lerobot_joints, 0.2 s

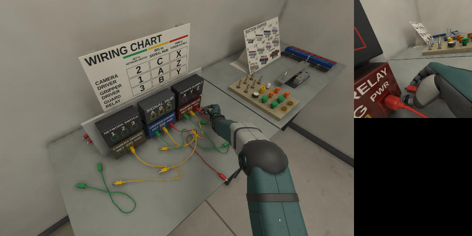R joints -53 64 70 -17 67, 516 670 15, -8 82 -57, 100 10 0, 16, tips 15 25 124, 15 69 125, 7 43 74. Torso joints 598. Base. Head 53 49. Camera -12 235 698, 40 52 -75, 79 -61 0
{"j1.pos": -53.1, "j2.pos": 64.4, "j3.pos": 70.0, "j4.pos": -17.0, "j5.pos": 67.3, "grip.pos": 17, "thumb_x.pos": 15.2, "thumb_y.pos": 24.9, "thumb_z.pos": 124.1, "index_x.pos": 15.2, "index_y.pos": 68.5, "index_z.pos": 125.2, "middle_x.pos": 6.7, "middle_y.pos": 43.4, "middle_z.pos": 74.1, "t1.pos": 598.3, "forward.pos": 0.0, "left.pos": 0.0, "turn_left.pos": 0.0, "pan.pos": 52.6, "tilt.pos": 48.7}

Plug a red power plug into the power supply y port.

{"j1.pos": -53.1, "j2.pos": 64.4, "j3.pos": 69.7, "j4.pos": -16.2, "j5.pos": 66.6, "grip.pos": 16, "thumb_x.pos": 15.2, "thumb_y.pos": 24.5, "thumb_z.pos": 124.0, "index_x.pos": 15.1, "index_y.pos": 68.1, "index_z.pos": 125.1, "middle_x.pos": 6.6, "middle_y.pos": 43.5, "middle_z.pos": 74.3, "t1.pos": 598.3, "forward.pos": 0.0, "left.pos": 0.0, "turn_left.pos": 0.0, "pan.pos": 52.6, "tilt.pos": 48.6}
